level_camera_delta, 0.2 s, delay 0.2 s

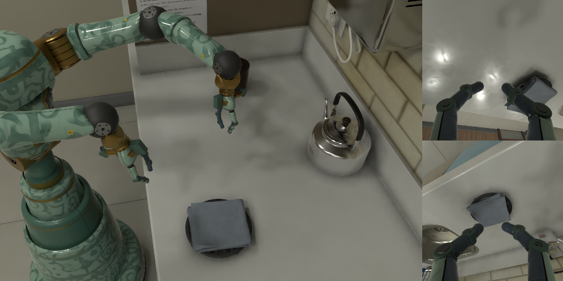R -136 673 539, 39 92 1, 15 -7 99, 18, tips 0 -15 96, 0 15 97. L 36 739 742, 0 97 -23, 62 -18 -76, 18, tips 0 15 96, 0 -14 97. Camera 868, 0 73 69, 100 0 0

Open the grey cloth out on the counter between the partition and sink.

R513527488495491490501t500500500i500500500 L472520407488449515501t500501501i500499500
